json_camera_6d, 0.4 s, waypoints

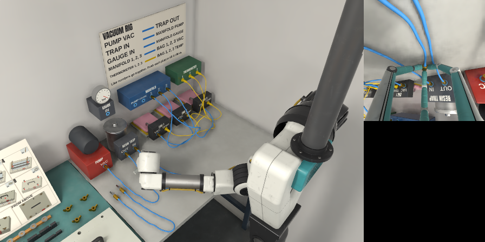R -173 198 1454, -18 16 97, -94 -33 -12, 12, tips 0 -12 199, 11 8 200, -10 6 199. Base. Camera 1101, 0 -77 -64
{"arm": {"position": [-0.173, 0.198, 1.454], "rotation": [-0.304, 0.929, -0.211, -0.936, -0.333, -0.117], "gripper": 0.012, "thumb": [0.000, -0.012, 0.199], "index": [0.011, 0.008, 0.200], "middle": [-0.010, 0.006, 0.199]}, "base": [0.000, 0.000, 0.000]}

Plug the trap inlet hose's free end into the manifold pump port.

{"arm": {"position": [-0.173, 0.193, 1.450], "rotation": [-0.304, 0.929, -0.212, -0.936, -0.333, -0.116], "gripper": 0.000, "thumb": [0.000, -0.007, 0.198], "index": [0.004, 0.002, 0.197], "middle": [-0.004, 0.002, 0.197]}, "base": [0.000, 0.000, 0.000]}
